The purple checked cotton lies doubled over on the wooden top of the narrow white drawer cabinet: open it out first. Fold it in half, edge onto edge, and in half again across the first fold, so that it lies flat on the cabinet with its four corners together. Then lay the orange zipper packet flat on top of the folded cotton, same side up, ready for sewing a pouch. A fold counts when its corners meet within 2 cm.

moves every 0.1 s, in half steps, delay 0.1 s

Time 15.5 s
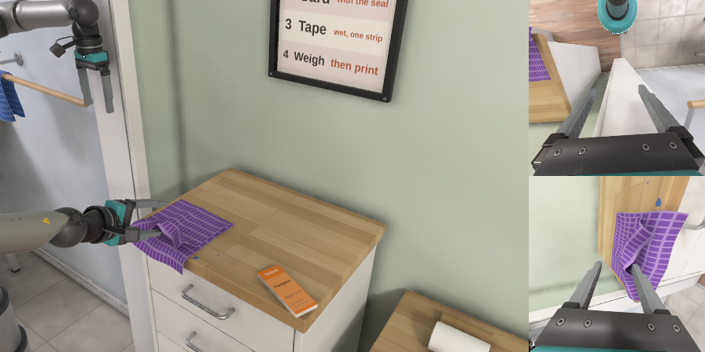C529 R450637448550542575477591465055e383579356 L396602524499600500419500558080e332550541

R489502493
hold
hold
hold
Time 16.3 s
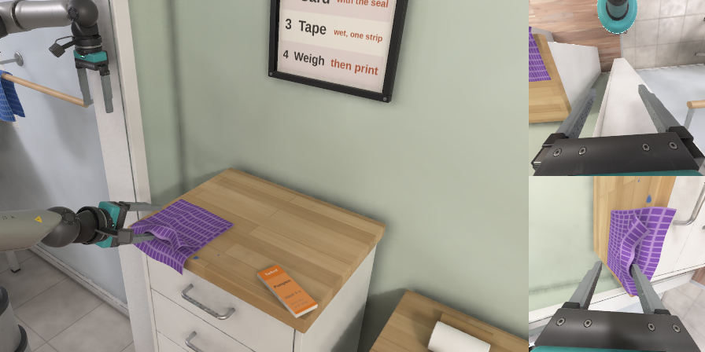C529 R447638446549549572472587459050e382576355 L396602524499600500419500558080e332550541

R498520502474504517460
R495516497485502511463
R494514492
R496510491
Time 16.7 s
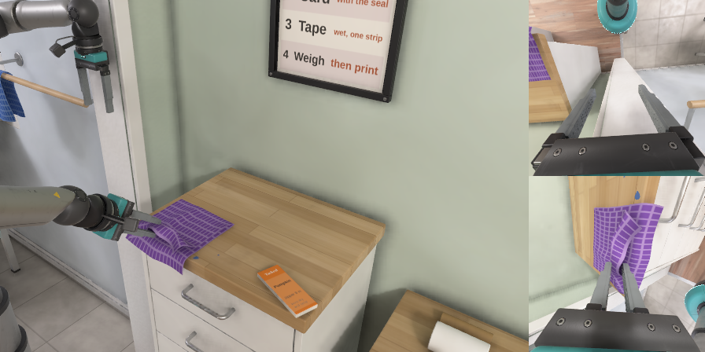C529 R447642446544564562463577447014e395567358 L396602524499600500419500558080e332550541

R495506493
R497500495
R498494498
hold
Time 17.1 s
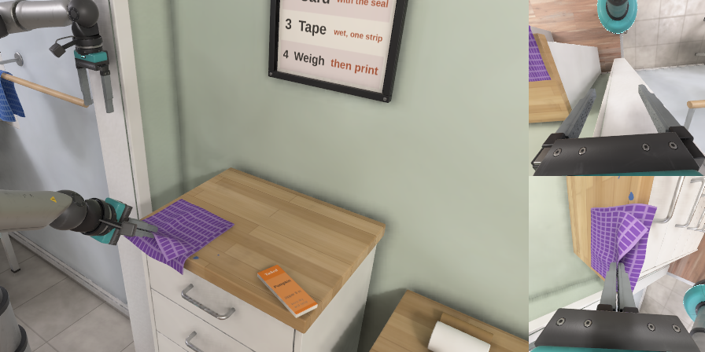C529 R446643445545564562463577448002e394567357 L396602524499600500419500558080e332550541

hold
hold
hold
hold
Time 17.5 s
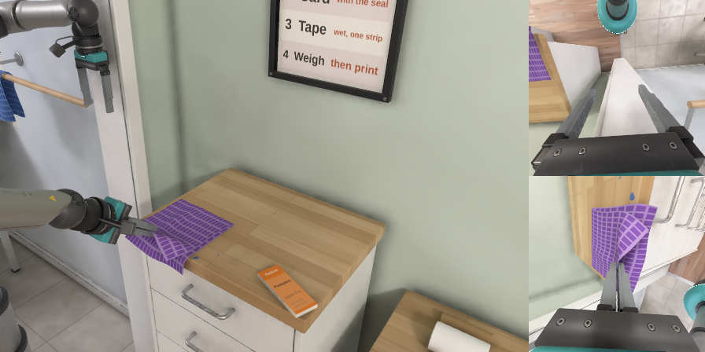C529 R446643445545564562463577448002e394567357 L396602524499600500419500558080e332550541

R507486506485504511500
R512474511470508522500e582424539
R512478519465508527500e585434550
R514482521465506527500e576460552
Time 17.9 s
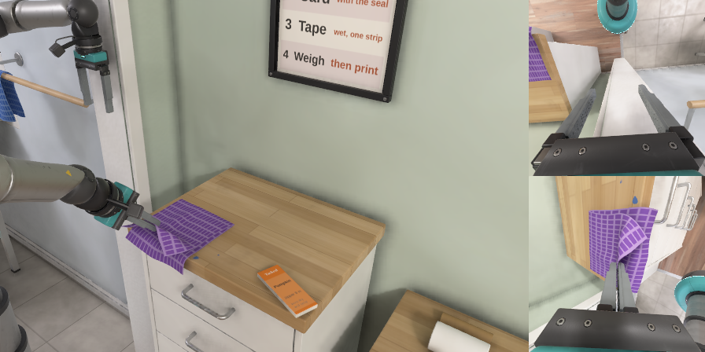C529 R448639446539577551453564439002e403558361 L396602524499600500419500558080e332550541

R518484522461504528500
R523486528456502533500
R525488534450502538500
R525488536450500540500
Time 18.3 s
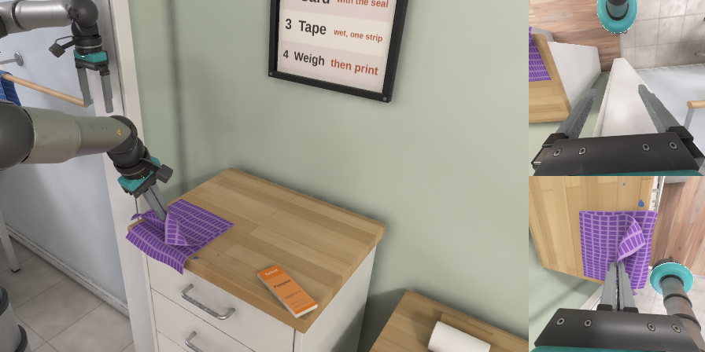C529 R452636451520595524441531426002e420555374 L396602524499600500419500558080e332550541

R527488537453500537500
R532492542460500530500
R537496545466500523500
R540500548469502520500e531534628
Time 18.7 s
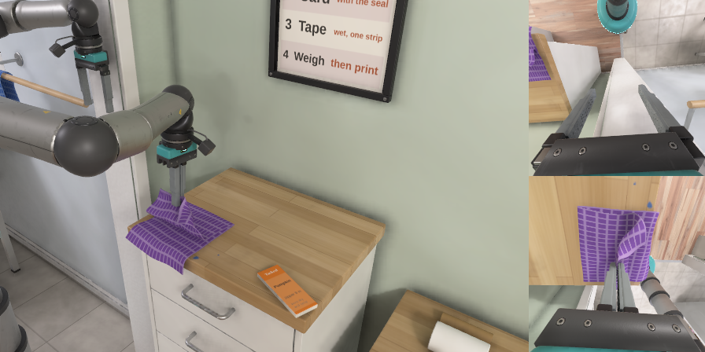C529 R458633460493599493439490422002e437570399 L396602524499600500419500558080e332550541

R542502548474502517500
R544500551481500512500
R545502553491500502500
R549502556504500491500
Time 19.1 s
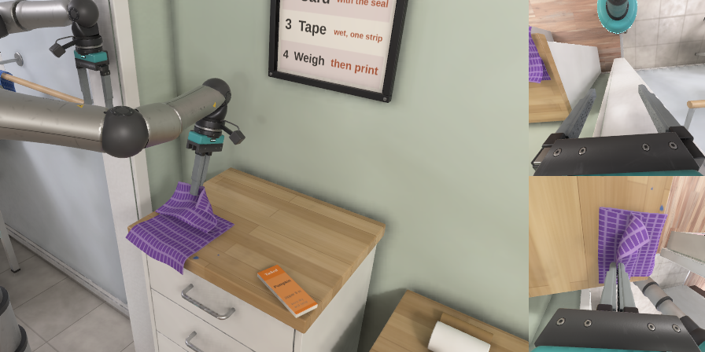C529 R467633472479595477441469425002e442576427 L396602524499600500419500558080e332550541

R553504557514500485500
R555504557516502483500
R554504559516502483500
R554504561521500480500
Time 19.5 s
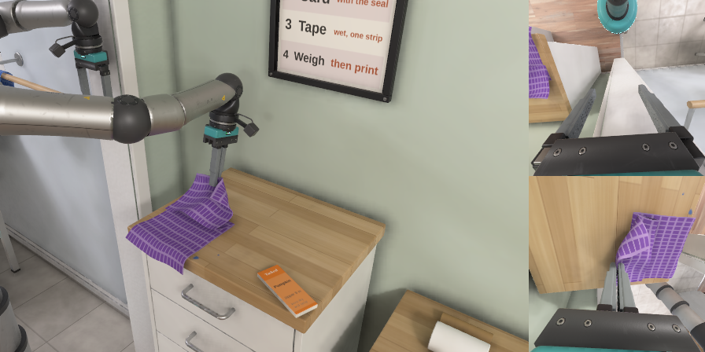C529 R477634484487598486439481423002e441576441 L396602524499600500419500558080e332550541

R552504561525500479500
R552506559528500476500
R550510558528500476500
R544514551526502477500
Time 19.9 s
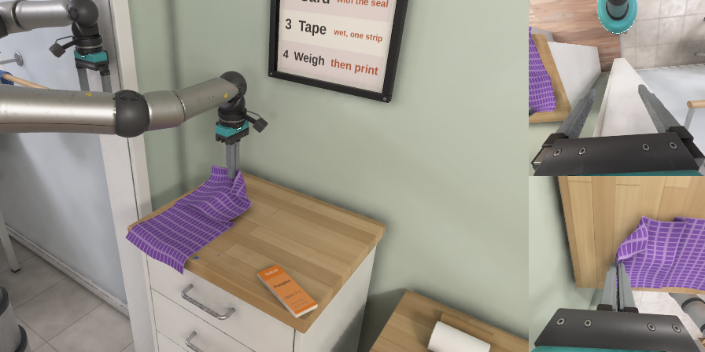C529 R488635498502600504438505422002e439575447 L396602524499600500419500558080e332550541

R536520541523502481500
R528526531520500484500
R519530523515500489500
R513530515510500492500
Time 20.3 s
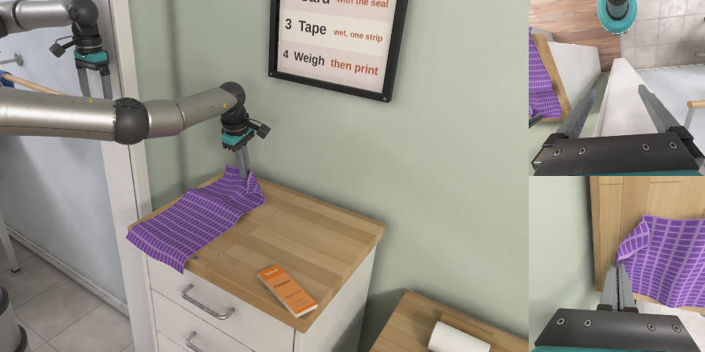C529 R495640506515597519440525424002e439579446 L396602524499600500419500558080e332550541

R508522510
R503510503502500498500
R502502500
hold
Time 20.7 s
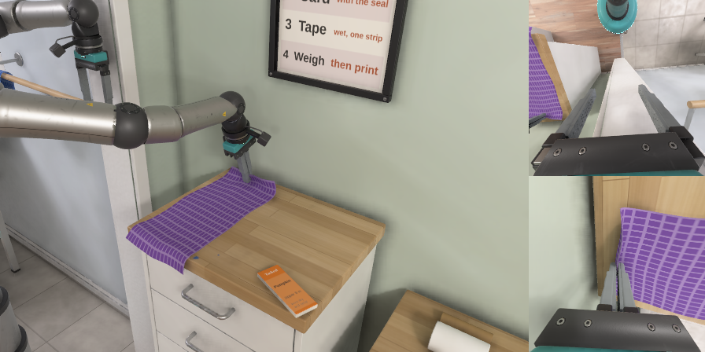C529 R496644508518596523440529425002e438581447 L396602524499600500419500558080e332550541

hold
hold
hold
hold
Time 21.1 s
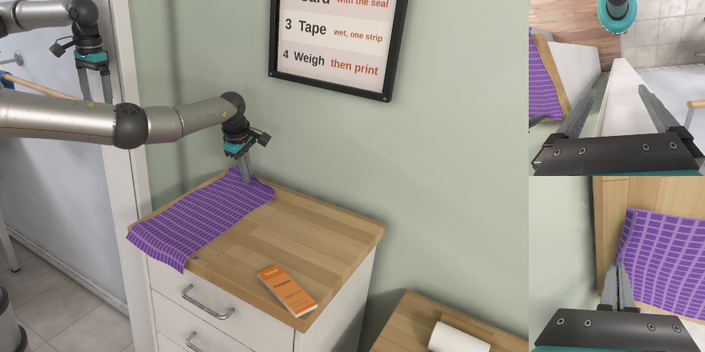C529 R496644508518596523440529425002e438581447 L396602524499600500419500558080e332550541

hold
hold
hold
R503498505502500498518
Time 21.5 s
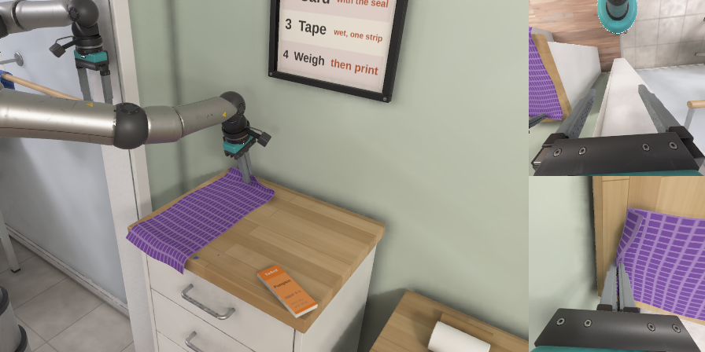C529 R496644508518596523440529425002e438581447 L396602524499600500419500558080e332550541

R506496508505500497500
R510494512505500495500
R513490517508500494500
R512482519508500494500
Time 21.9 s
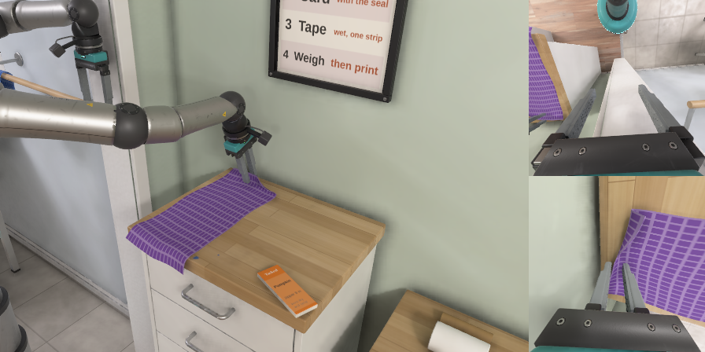C529 R498643510520594526441533426020e438581447 L396602524499600500419500558080e332550541

R511474515505500495500
R506464510
R498458500498500502500
R491452486490500506500
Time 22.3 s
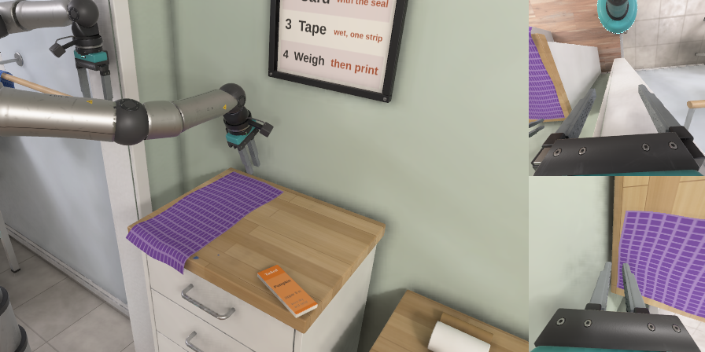C529 R500637512523593529442537427020e438580447 L396602524499600500419500558080e332550541

R483450474488500510500
R477456464490500508500
R472468459495500505500
R480484471
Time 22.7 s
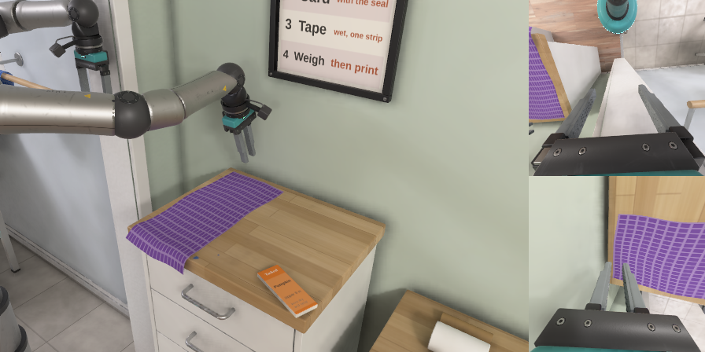C529 R495627506518596522441528425020e440575444 L396602524499600500419500558080e332550541

R492496490
hold
hold
R488502481500500500536
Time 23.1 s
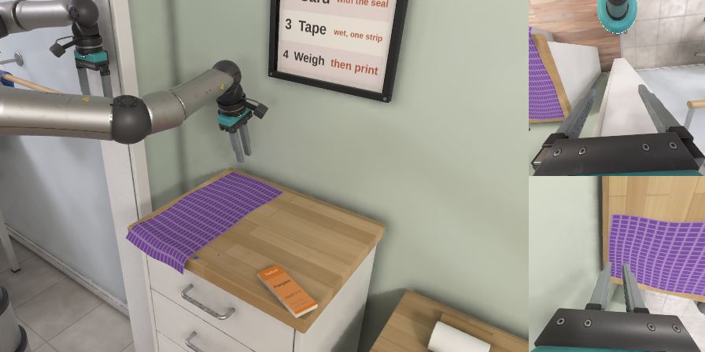C529 R494626504517596522440528425020e441575439 L396602524499600500419500558080e332550541

R472504459502500498500e508504428
R457506435505500497500e506496391
R446506422504498499500e498494383
R439508415504498499500e486488378
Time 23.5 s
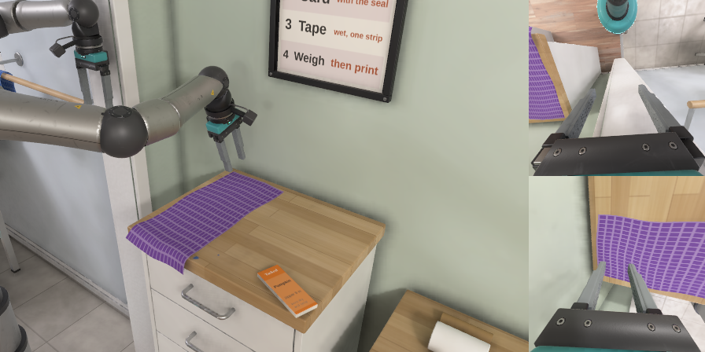C529 R487627494519595523441530425045e442575425 L396602524499600500419500558080e332550541

R439508415505498497500e478472380
R437508414504496499500
R438508412504496499500
R438508412504498499500
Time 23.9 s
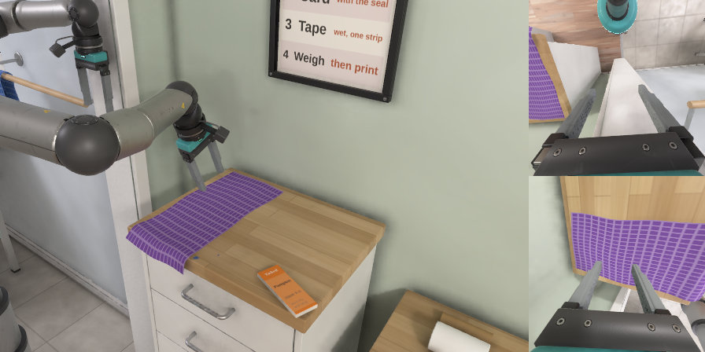C529 R473628475521594527443534425056e438570399 L396602524499600500419500558080e332550541

R439508415504498499500
R439508415504498499500
R440508413504498499500
R440508413505498497500
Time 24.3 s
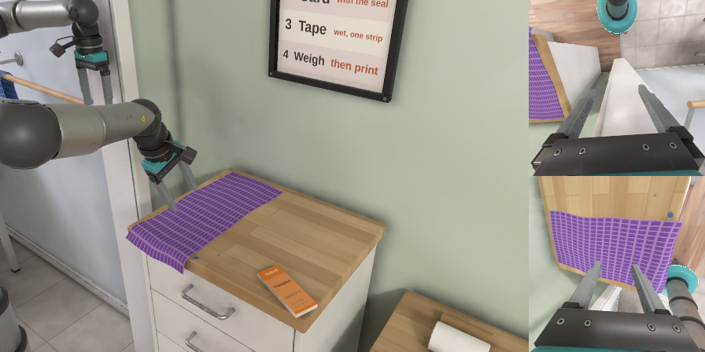C529 R460630456523593530445538426056e426557380 L396602524499600500419500558080e332550541

R441512415507498495500e418444445
R451524427517498489500e417462451
R462536442526498483500e419490451
R475540464531498478500
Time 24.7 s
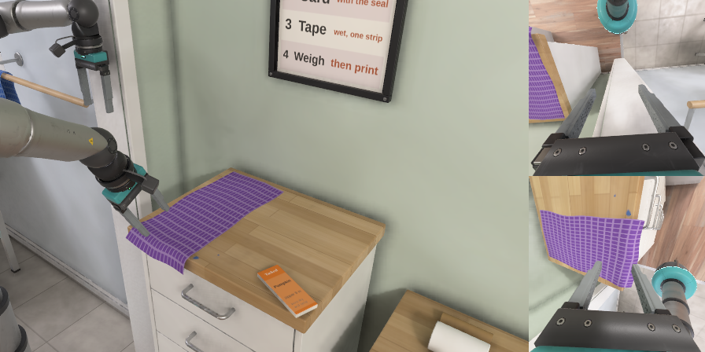C529 R448634439529587539449549429056e408545367 L396602524499600500419500558080e332550541

R487540483534498477500
R494540490534500475500
R494540490534500477500
R492538492531500478500
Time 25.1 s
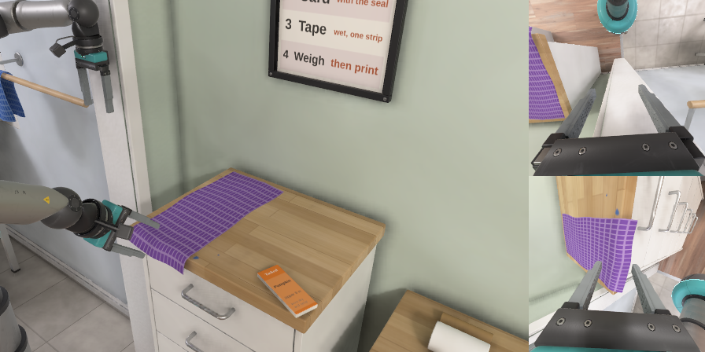C529 R445643435543568560460574445056e391559356 L396602524499600500419500558080e332550541

R493530494522500484500
hold
R500504500502500498500
hold
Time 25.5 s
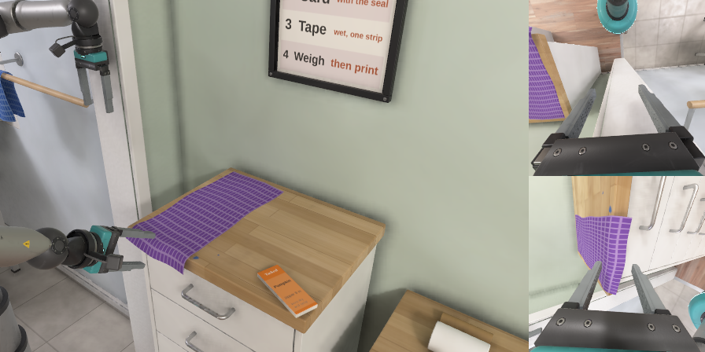C529 R444648435549555568468584456056e379574354 L396602524499600500419500558080e332550541

R500500498
R500498498500500502510
R505500507
R513504517498498500500
